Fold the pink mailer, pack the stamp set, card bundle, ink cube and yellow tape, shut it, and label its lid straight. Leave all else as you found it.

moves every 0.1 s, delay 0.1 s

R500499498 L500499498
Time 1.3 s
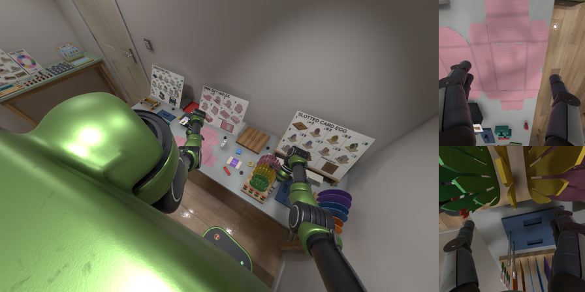C554 R585709332500600500566500575126t500425646i512574647m488574647e571627266 L456709403500600500434500425126t500575645i512426647m488426647e467637331 E541554

R499500498502503499500 L506497503503497498500
R498501498504507496500 L516494509507493495500
R497501495507513494500 L530489517513487491500
R495498491510519492500 L544483524517481486500
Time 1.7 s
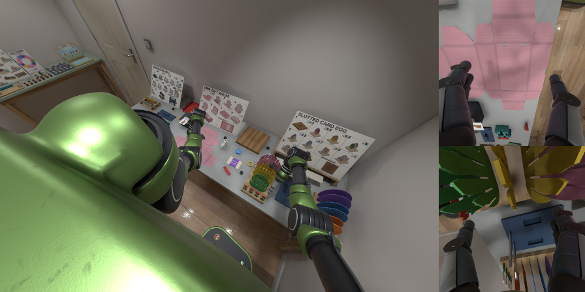C554 R585709332503600502569497572126t500425646i512574647m488574647e571629264 L459708405503600504438505422126t500575645i512426647m488426647e467637331 E541554

R491493483512525491500 L554478527518476482500
R486487475514528492500 L559473526517474479500
R481482468514530493500 L560468523514474477500
R478478463515530494500 L561463521512474476500
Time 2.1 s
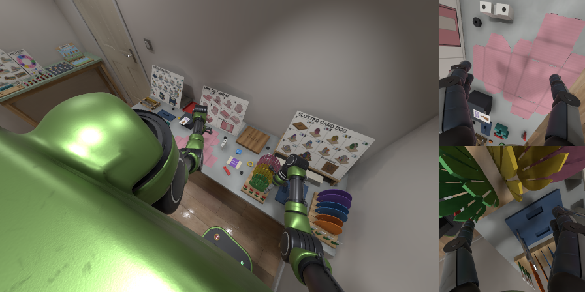C554 R582707327514598513585481549126t500425646i512574647m488574647e565642249 L476702415518595526463531412126t500575645i512426647m488426647e469638329 E541554

R476477461515530495500 L560459518509475475500
R475478462516530496500 L558455514506476474500
R475482466516529497500 L557454506502477473500
R477486470517529498500 L557454498499479473500
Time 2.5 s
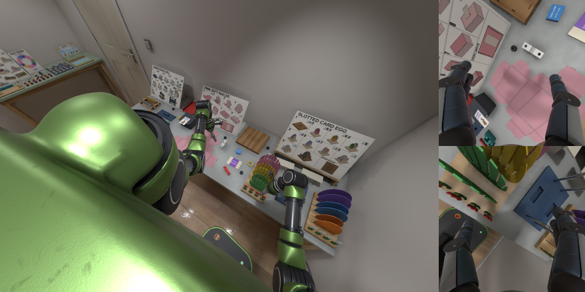C554 R575700316526594522594470514126t500425646i512574647m488574647e556653225 L496688422532585543499545411126t500575645i512426647m488426647e471639328 E541554

R478490475518528499500 L558457489495481473500
R480493481519527499500 L558459483492483474500
R480493485520526500500 L558462476488485475500
R480492488522525501500 L558465470485487476500
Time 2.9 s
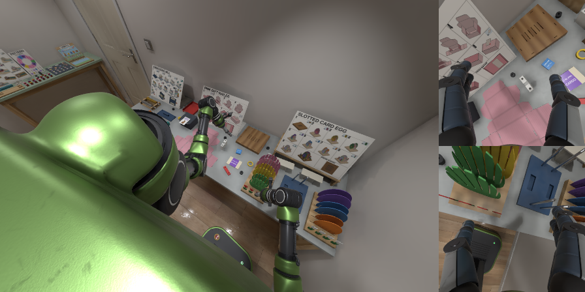C554 R568696309537588530593469478126t500425646i512574647m488574647e551656206 L516674419545576547531536412126t500575645i512426647m488426647e473641325 E541554

R480489489524522503500 L557469463482489478500
R481487489525520504500 L556473456479491480500
R483485490523516505500 L555479450477492483500
R486485491520512505500 L554483447475494485500
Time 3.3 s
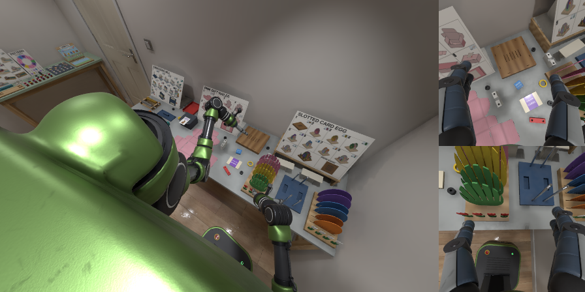C554 R562693306543580542583482448126t500425646i512574647m488574647e549656189 L534664408557572538548508413126t500575645i512426647m488426647e476644320 E541554

R490487493514507503500 L552491444474495488500
R494492496508504502500 L550498442473497490500
L547507441472498493500
L545512442472498495500
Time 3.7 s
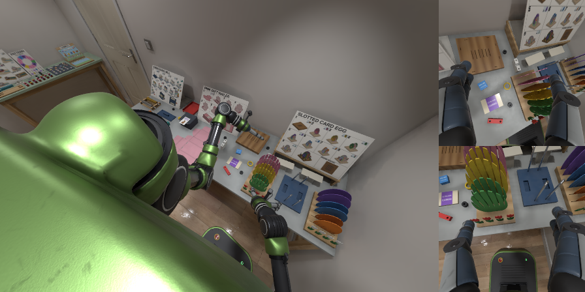C554 R559689305545575549579493439126t500425646i512574647m488574647e550654180 L552662390565573521553476418126t500575645i512426647m488426647e479647314 E541554

L541514441471498497500
L537514439471499498500
L533512436470500499500
L531511435470500500500
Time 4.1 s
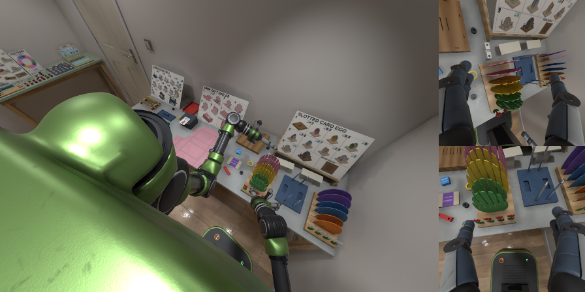C554 R559689305545575550579494439126t500425646i512574647m488574647e550654180 L565667370567574498553450432126t500575645i512426647m488426647e482649307 E541554

L526508440472501501500
L521505449476501501500
L513502464483501501500
hold
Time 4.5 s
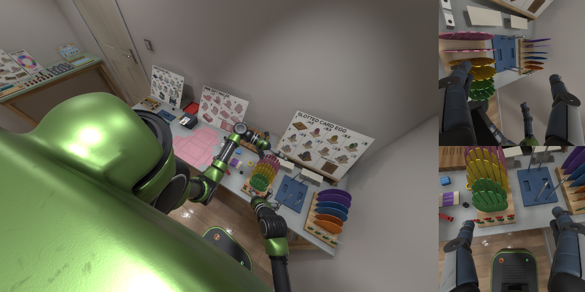C554 R559689305544575550579494439126t500425646i512574647m488574647e550654180 L574669351566571475554432450126t500575645i512426647m488426647e482651301 E541554

L502500491
hold
hold
hold
L499499499500500500500
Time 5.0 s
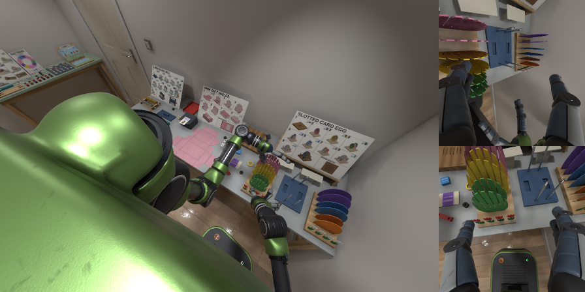C554 R559689305544575550579494439126t500425646i512574647m488574647e550654180 L575669347566570471554430454126t500575645i512426647m488426647e482652299 E541554

hold
R500499498
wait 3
R499500499
B500504501
B501511502
B502519502
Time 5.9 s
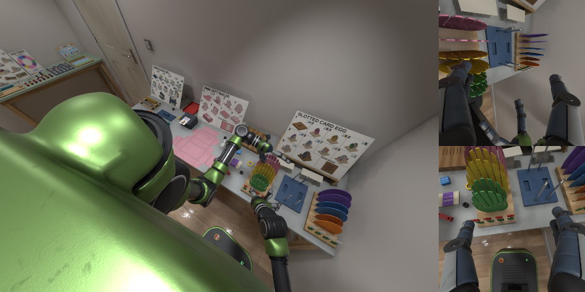C554 R559689305544575550579494439126t500425646i512574647m488574647e550654180 L575669347565570471554430453126t500575645i512426647m488426647e482652300 E541554

B502526503
B502533505
B503539506
B504545507
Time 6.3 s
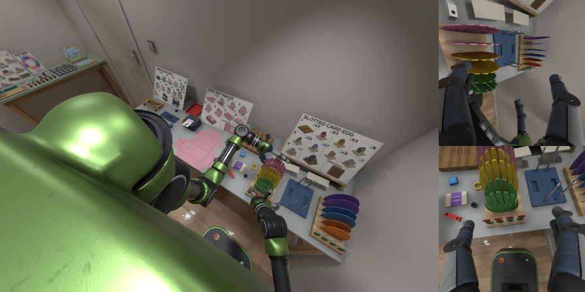C554 R558689305544575550579494439126t500425646i512574647m488574647e550654181 L574669348565570471554430453126t500575645i512426647m488426647e481652300 E541554

B504551507
B504556508
B504560509
B505563509
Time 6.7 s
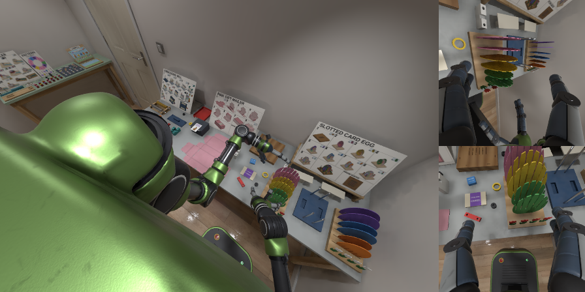C554 R558689305544575550579494439126t500425646i512574647m488574647e550654180 L575669347565570471554430453126t500575645i512426647m488426647e482652300 E541554

B505566509
B505568510
B505569511
B505570510
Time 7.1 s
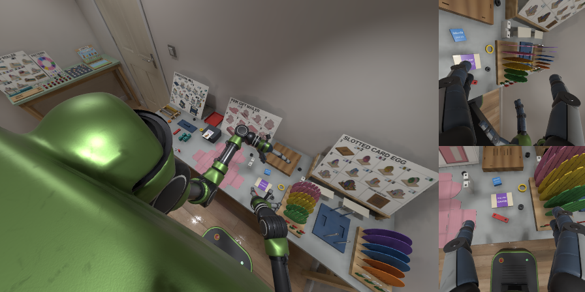C554 R559689305544575550579494439126t500425646i512574647m488574647e550654180 L575669347566570471554430454126t500575645i512426647m488426647e482652299 E541554

B505570510
B505568510
B505566510
B505563509
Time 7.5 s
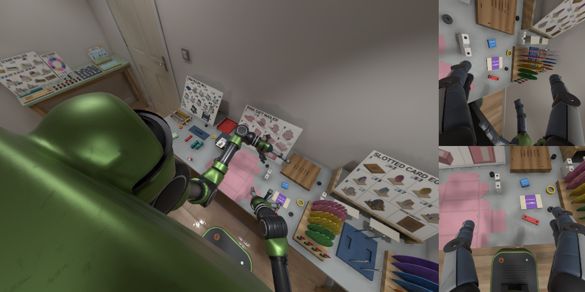C554 R559689304545575550579494439126t500425646i512574647m488574647e551654179 L575669347566569471554430454126t500575645i512426647m488426647e483652299 E541554

B505560508
B504555508
B504550508
B503545507
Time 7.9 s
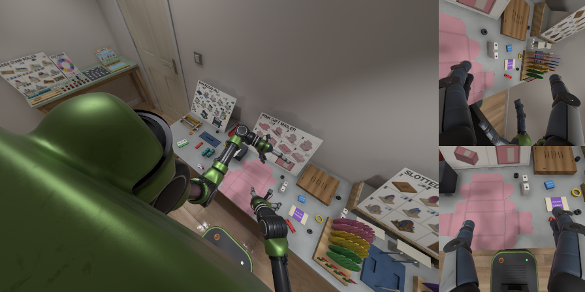C554 R559689304545575550579494439126t500425646i512574647m488574647e551654179 L575669347566569470554429454126t500575645i512426647m488426647e483652299 E541554

B503539506
B502532504
B502525503
B501519503
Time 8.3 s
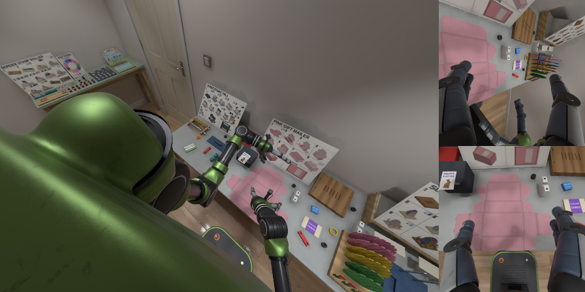C554 R559689304545575549579493439126t500425646i512574647m488574647e551654179 L575669347566569470554429454126t500575645i512426647m488426647e483652299 E541554

B501511502
hold
hold
hold
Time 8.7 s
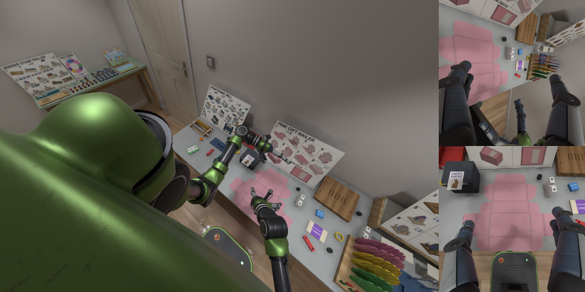C554 R559689304545575549579493439126t500425646i512574647m488574647e551654179 L575669347566569470554429454126t500575645i512426647m488426647e483652298 E541554

R500502499 L500502499
R499508500e500509501 L498508500e500508501
R498517500e500518501 L498517500e500517501
R499526500e500525500 L499526500e500525500
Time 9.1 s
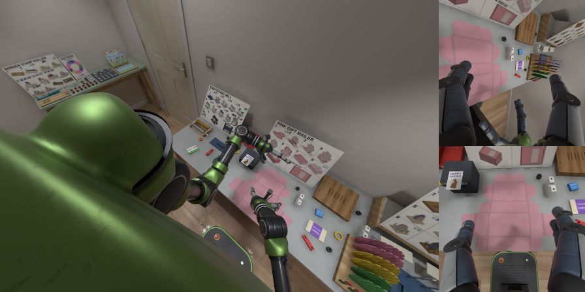C554 R559689305544575550579494439126t500425646i512574647m488574647e550654180 L575670347566570471554430453126t500575645i512426647m488426647e482652300 E541554

R500532499e500527500 L500532499e500527500
R500531499e500527500 L500531498e500527500
R500529498e500527500 L500528498e500527500
R499527499e500527500 L500526499e500527500
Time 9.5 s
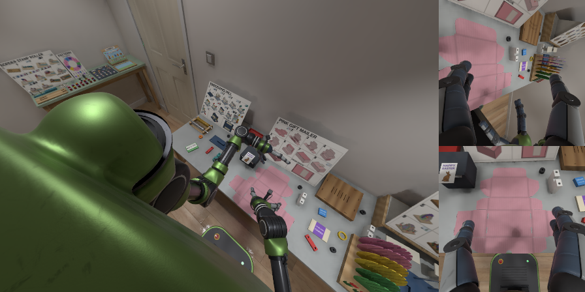C554 R559691305545575550579494439126t500425646i512574647m488574647e550654180 L575671347566570470554430454126t500575645i512426647m488426647e482652299 E541554

R499526499e500527500 L499525499e501527501
R499526499e500527501 L499526499e500527501
R500525499e500527501 L499526499e500527501
R500524499e500527501 L500525499e501527501
